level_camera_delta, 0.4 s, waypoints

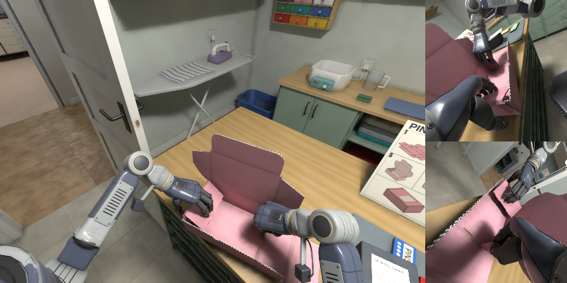R 161 590 289, 13 96 27, -89 0 45, 0, tips 15 38 123, 20 49 125, 3 50 123, -13 50 122, -29 50 110. L -61 583 340, 16 99 -2, -98 16 12, 72, tips 15 -6 125, 21 -92 126, 4 -95 125, -12 -95 121, -27 -91 109. Base. Head 14 40. Camera 1489, 0 65 76, 100 0 0

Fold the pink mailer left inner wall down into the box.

R502508499499501500500t504531484i499481491m501494497r501497499l501498499 L509503521500526503496t500499500i500502500m500502500r500503501l499500500 B500500500
